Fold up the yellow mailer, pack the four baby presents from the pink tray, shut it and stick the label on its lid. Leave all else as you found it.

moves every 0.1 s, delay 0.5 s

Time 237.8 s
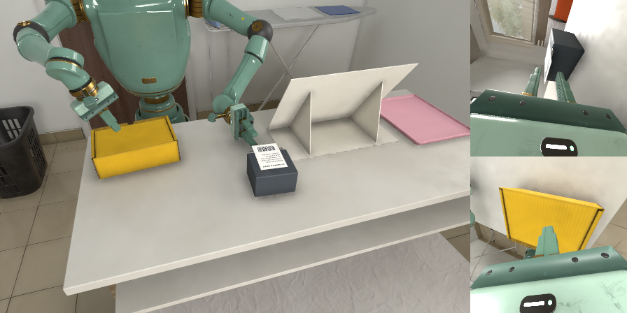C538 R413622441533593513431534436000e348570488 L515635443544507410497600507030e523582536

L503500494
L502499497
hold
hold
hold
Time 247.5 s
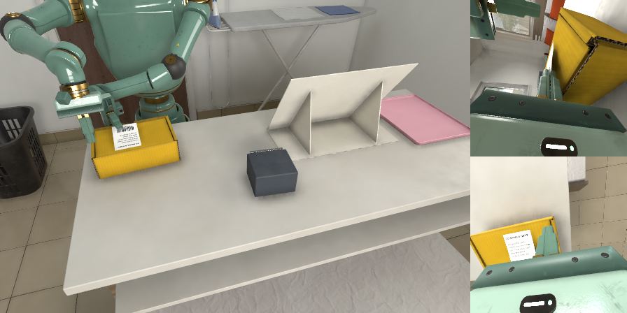C538 R399623428511596475406502465000e340565488 L409631456558512420494599511000e444608523

R513504505 L500500501
R514504505
R515504505
R515504506
R515505506
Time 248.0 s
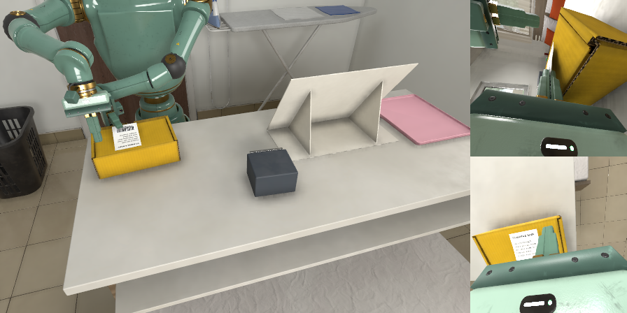C538 R405623429511596475406502465000e344564488 L409631456558512420494599511000e444607523

R515505506
R515505505
R514506505
R512507505
R508508504
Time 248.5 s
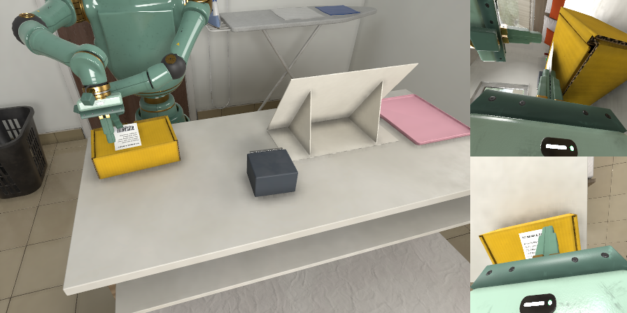C538 R412626432511596475406502465000e349565488 L409631456558512420494599511000e444607523

R504508502
R502508501
R500508501
R500505501
hold
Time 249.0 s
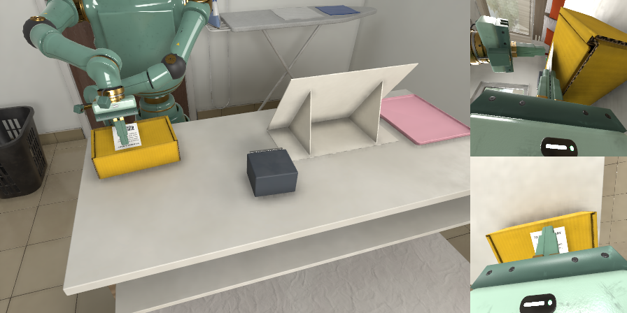C538 R420630434511596475406502465000e356568488 L409631456558512420494599511000e444607523

hold
L500499501500500500514
L500498501500500500508
hold
L499499501
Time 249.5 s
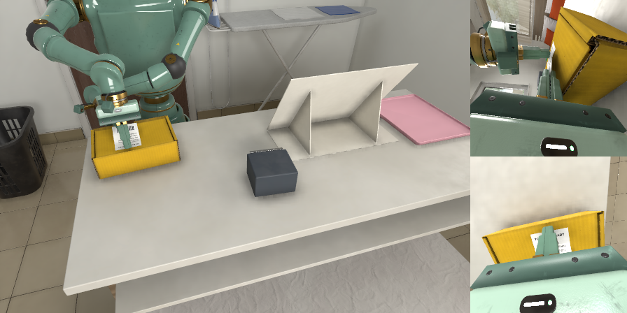C538 R420633435511596475406502465000e357570489 L409631456558512419494599511000e444607523

L495498508
L491496515
L490496518
L493495518500501500500
L503491517500503500500
